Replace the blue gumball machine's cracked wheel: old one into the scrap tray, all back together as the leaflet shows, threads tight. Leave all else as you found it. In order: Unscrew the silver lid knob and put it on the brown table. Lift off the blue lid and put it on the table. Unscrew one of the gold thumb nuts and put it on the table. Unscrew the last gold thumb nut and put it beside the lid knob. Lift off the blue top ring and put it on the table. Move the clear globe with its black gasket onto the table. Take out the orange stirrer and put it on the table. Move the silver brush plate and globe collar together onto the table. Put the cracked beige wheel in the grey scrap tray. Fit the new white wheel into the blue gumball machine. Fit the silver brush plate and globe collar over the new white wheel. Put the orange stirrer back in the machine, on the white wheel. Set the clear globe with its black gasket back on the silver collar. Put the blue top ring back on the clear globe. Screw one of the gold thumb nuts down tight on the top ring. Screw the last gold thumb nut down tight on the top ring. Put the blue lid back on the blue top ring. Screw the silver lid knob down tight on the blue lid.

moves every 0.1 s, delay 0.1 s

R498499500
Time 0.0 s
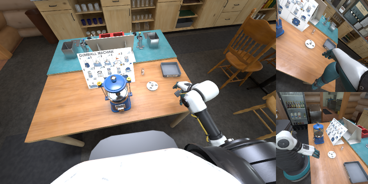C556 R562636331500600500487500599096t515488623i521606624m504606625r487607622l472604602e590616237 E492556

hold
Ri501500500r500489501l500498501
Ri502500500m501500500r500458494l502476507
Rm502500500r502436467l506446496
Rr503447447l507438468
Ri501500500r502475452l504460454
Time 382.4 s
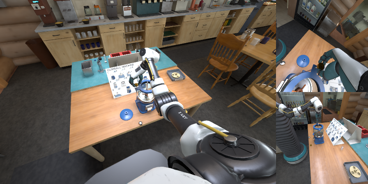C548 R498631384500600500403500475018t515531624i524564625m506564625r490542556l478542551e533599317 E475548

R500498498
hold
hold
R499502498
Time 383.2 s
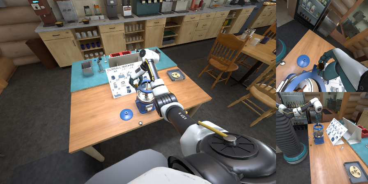C548 R498633383500600500403500475018t515531624i524564625m506564625r490542556l478542551e533600317 E475548

R500505498
R500502499
R500500499
hold
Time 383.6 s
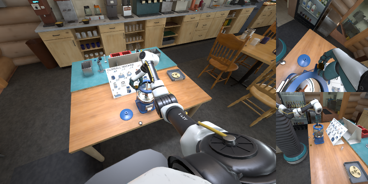C548 R498636383500600499403500475018t515531624i524564625m506564625r490542556l478542551e533600316 E475548

Rt500516495i497490497m501492497r500501500
hold
R500498499501511500500
R500498499501531500500t500517494
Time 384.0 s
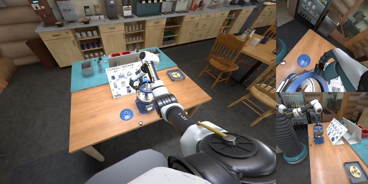C548 R498636383500600499403499476018t515531624i524564625m507564625r490543556l478542550e533600316 E475548

R500498499500549500500
R500498499500558500500
R499498499500560500500
R499498499500560500500
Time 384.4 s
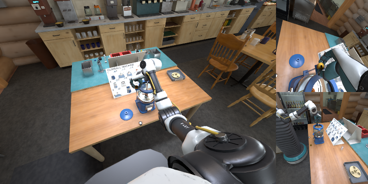C547 R498636383500600499408500538018t514531624i524564625m507564625r490543556l478542550e538612306 E475548

R499498499500560500500
R500498500500560500500
R500499500500560499500
R501499499500559499500
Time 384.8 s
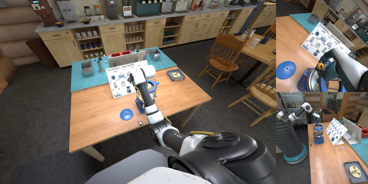C547 R498636383498600499463500593019t513530624i523564625m507564625r490543556l478542550e528621293 E475548

R501498499499560499500t503519494m499493497
R501499499499560499500
R501499499499560498500
R500499499500559498500
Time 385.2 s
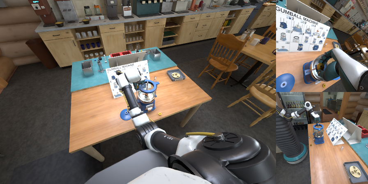C547 R498636383498600500541501591018t514530624i523564625m507563624r490543556l478542550e512618289 E475548

R501499499500560498500
R501499499499560499500
R501499499499554500500
R502498498499540500500
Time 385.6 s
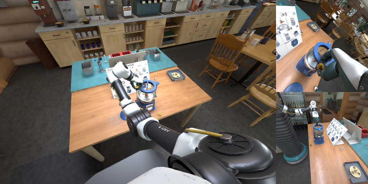C547 R498636384499600500594501535018t513530624i523563625m506563624r490543556l478542550e503607299 E475548

R502498498500525500500
hold
hold
R501498498499500500500
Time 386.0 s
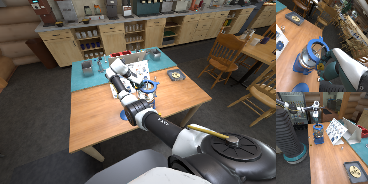C548 R498636383499600501600501505018t513530624i523563625m506563624r490543556l478542550e501597306 E475548

hold
Rt505520494m500494498
R501499498t504516496i499493498m500495499
Rt501506498i500497499m500498499
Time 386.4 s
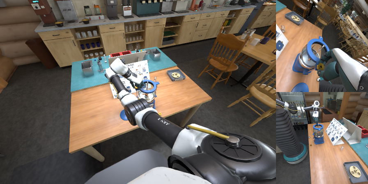C548 R498636383500600500600500505018t513530624i523563625m507563624r490543556l478542550e500597306 E475548

R501499499500499501500t499499500i500501500m500501500
R500499499500498501500t499497500i500503500m500503500
R500498499500495500500t500496500i500505500m500505500
R499498499500479500500t501494500i500507500m500508500r500500503l500499501
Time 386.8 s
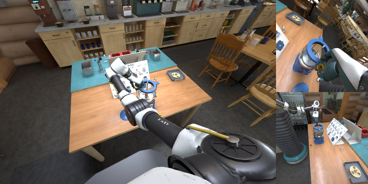C548 R498636383499600500600501507023t513527624i523565625m507565625r490543556l478542550e500597306 E475548

R499498499500460500500t502495500m500506501r500497506l501498505
R499499498500446500500t502497500r500498504l500498504
R500498497501441500500r500498506l501498506
R500498497501439500500r500499505
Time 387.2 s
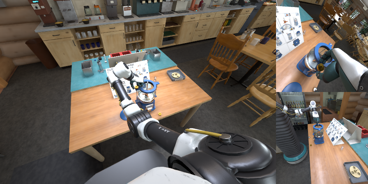C548 R498636384499600500582501557035t515522624i523571625m507572625r490541561l478540555e503608298 E475548

R500499498501438500500l501500504
R500499499501437500500l500500502
R500499500501438500500l500500502
R499498500501438500500
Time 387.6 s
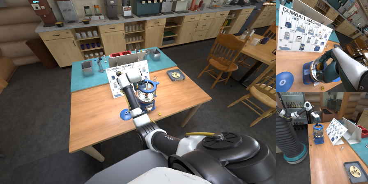C547 R498636383499600499513501599035t515521624i523571625m507572625r490540566l479539559e513619289 E475548

R499498499501437500500
R499498498500437500500
R499498498500437501500
R499498499499438501500
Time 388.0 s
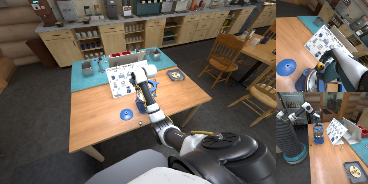C547 R498636383501600500435500576035t515521624i523571625m507572625r490540566l479539560e530620294 E475548

R500498499499438501500
R500498499499439501500
R499497498499441501500
R499497498499447501500
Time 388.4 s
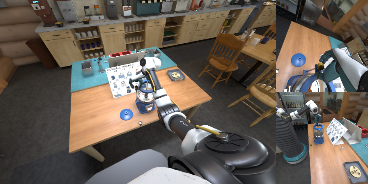C548 R498636383500600500400500505035t515521624i523571625m507572625r490540566l479539560e537610308 E475548

R499496498500455501500
R500497497500468500500
R500497497500483500500
hold
